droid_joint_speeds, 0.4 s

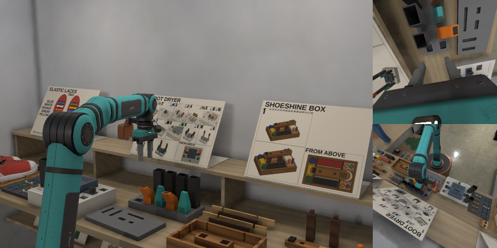R joints 2 12 82 0 86 -73, 780 -27 993, 0 0 -100, -95 33 1, 48. Camera -790 -626 1461, 95 25 -19, 26 -97 0

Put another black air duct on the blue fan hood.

[0.14, 0.03, 0.10, 0.02, -0.16, -0.14, 0.56]
